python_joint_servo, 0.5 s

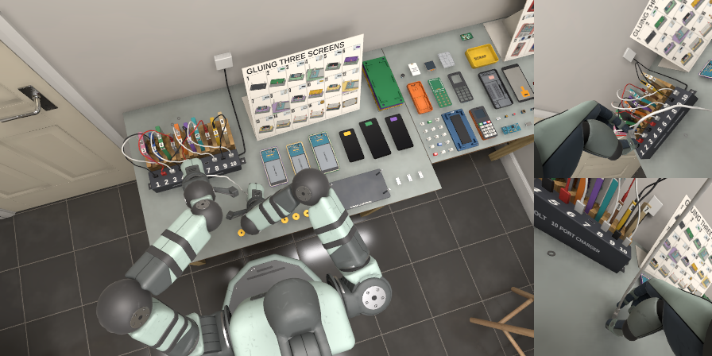R joints 113 -10 50 112 66 24 55, 450 -8 27, 7 14 -99, 93 -37 2, 12, tips 13 22 105, 13 56 106, 5 37 62, -8 34 55. L joints 159 16 47 114 55 -15 -5, 482 129 300, 1 14 -99, -100 0 -1, 4, tips 11 -27 104, 13 -51 105, 6 -38 52, -8 -36 47. Torso joints 696. Base. Camera 183 36 1253, 25 -10 -96, -28 -96 2
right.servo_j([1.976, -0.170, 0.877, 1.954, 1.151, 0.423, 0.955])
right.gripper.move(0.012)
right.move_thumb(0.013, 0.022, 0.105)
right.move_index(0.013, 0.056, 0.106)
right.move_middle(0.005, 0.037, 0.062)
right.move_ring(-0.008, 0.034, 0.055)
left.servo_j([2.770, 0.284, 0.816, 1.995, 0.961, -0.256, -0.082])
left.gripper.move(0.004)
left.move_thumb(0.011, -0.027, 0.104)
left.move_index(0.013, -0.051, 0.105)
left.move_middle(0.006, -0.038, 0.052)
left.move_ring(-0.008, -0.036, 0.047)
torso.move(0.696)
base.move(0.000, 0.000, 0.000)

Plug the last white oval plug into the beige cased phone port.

right.servo_j([1.973, -0.167, 0.872, 1.955, 1.148, 0.428, 0.953])
left.gripper.move(0.000)
left.move_thumb(0.012, -0.038, 0.101)
left.move_index(0.014, -0.041, 0.102)
